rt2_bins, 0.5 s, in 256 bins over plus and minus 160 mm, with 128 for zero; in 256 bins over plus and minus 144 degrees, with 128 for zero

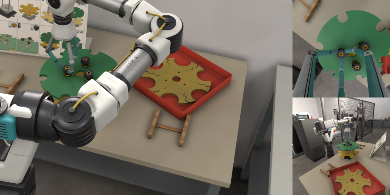R 459 -52 200, 0 0 -100, 10 -100 0, 25, tips 0 -19 198, 17 9 198, -16 10 198. Base. Camera -632 -438 1140, 73 6 -68, 14 -99 7

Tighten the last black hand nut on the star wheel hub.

0 128 128 128 128 128 74 240 128 128 128 128 128 128 128 128 128 128 128 128
